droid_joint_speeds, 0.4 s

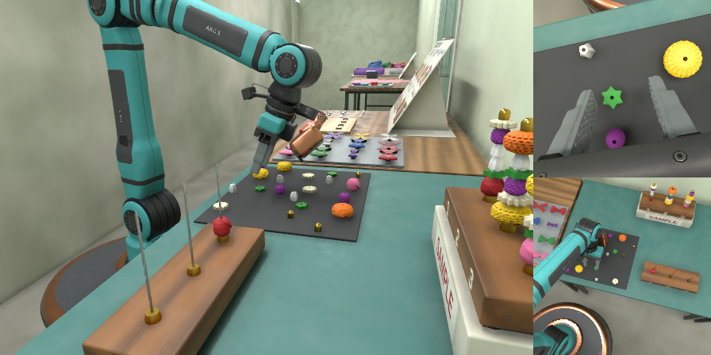R joints 24 -6 118 -6 89 -14, 443 -200 64, -38 5 -93, 15 99 -1, 50. Camera 583 -982 301, -15 93 -32, 99 15 -4

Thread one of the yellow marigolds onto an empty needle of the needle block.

[-0.20, -0.08, 0.09, 0.07, 0.01, 0.18, 0.55]
